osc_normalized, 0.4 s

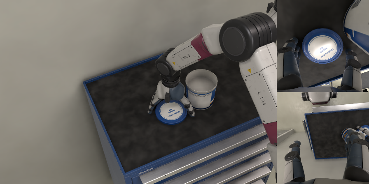R 459 26 245, 0 0 -100, 0 100 0, 126, tips 0 -75 145, 23 74 147, 0 74 147, -23 74 147. L 547 339 16, 0 0 -100, -65 -76 0, 126, tips 0 76 145, 23 -75 146, 0 -74 147, -23 -75 147. Camera -146 671 982, 64 -20 -75, -39 -92 -9

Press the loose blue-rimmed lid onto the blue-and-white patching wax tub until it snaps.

[0.000, 0.000, 0.000, 0.000, 0.000, 0.000, -1.00, 0.000, 0.000, 0.000, 0.000, 0.000, 0.000, 0.000, 0.000, 0.000, 0.000, 0.000, 0.000, 0.000, 0.000, 0.000, 0.000, 0.000, 0.000, -0.90, 0.000, -0.056, 0.001, 0.000, 0.056, -0.001, 0.000, 0.057, -0.001, 0.000, 0.060, -0.001]
